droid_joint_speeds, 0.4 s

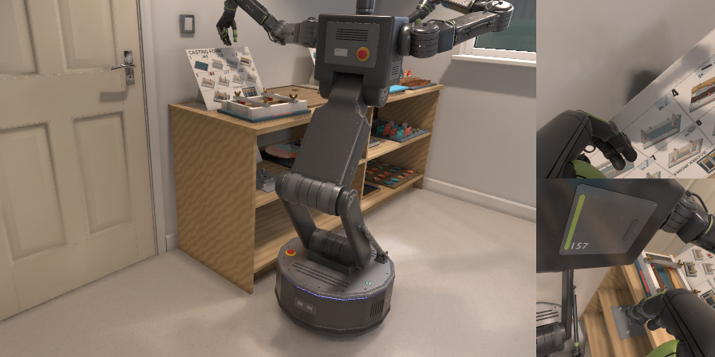R joints 108 36 -83 102 145 -92 -55, 313 -81 1159, -11 -10 -99, -67 74 0, 96, tips 16 -12 123, 21 104 125, 4 106 126, -13 107 122, -28 103 103. L joints 83 52 54 72 -61 -114 -30, 156 726 1123, -7 -37 -93, -14 -92 38, 34, tips 14 -23 125, 24 -72 125, 7 -71 125, -9 -40 66, -21 -39 59. Torso joints 427. Base. Camera -1488 -634 1254, 77 52 -37, 57 -82 3

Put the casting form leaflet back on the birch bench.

[0.00, 0.00, 0.00, 0.00, 0.00, 0.00, 0.00, 0.00, 0.000, 0.000, 0.000, 0.000, 0.000, 0.000, 0.000, 0.000, 0.000, 0.000, 0.000, 0.000, 0.000, 0.000, 0.000, 0.04, -0.11, 0.06, 0.17, -0.16, 0.01, -0.13, 0.65, 0.000, 0.000, 0.000, 0.000, 0.000, 0.000, 0.000, 0.000, 0.000, 0.000, 0.000, 0.000, 0.000, 0.000, 0.000, 0.000, 0.000, 0.000, 0.000]
